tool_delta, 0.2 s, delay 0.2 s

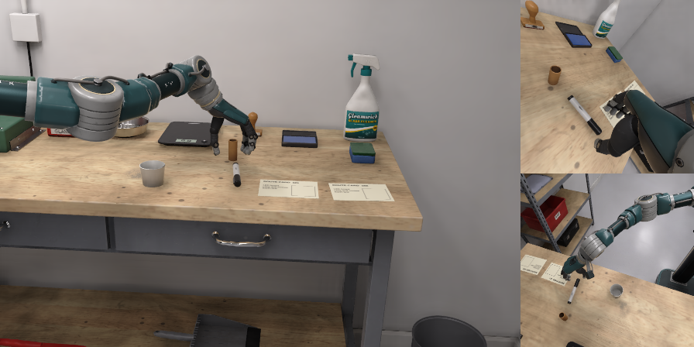R -62 473 1336, -1 100 -1, 92 2 38, 57, tips 14 11 124, 21 83 126, 4 83 125, -12 83 122, -27 86 109. Camera 567, 1 37 93, 100 -3 0

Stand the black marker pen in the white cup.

R506520549499500527499t500500500i500500500m500500500r500500500l500499501
